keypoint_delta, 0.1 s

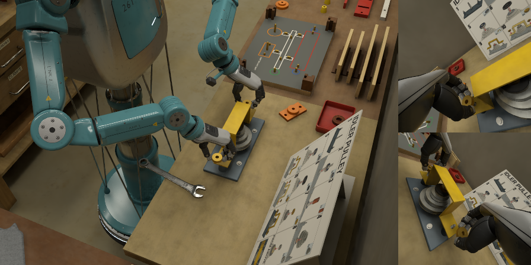R 9 944 756, 0 100 -1, 100 0 4, 22, tips 15 28 124, 24 64 125, 7 67 125. L 111 946 966, 0 100 0, -99 0 10, 22, tips 15 -26 124, 24 -63 125, 6 -65 126. Base. Camera 1899, -3 74 67, 100 4 0

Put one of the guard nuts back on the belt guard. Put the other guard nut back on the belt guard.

R516502515516500502486500504t501512497i499494498m500494498 L499501500516500499487499502t501487497i499505499m500508497 B500500500
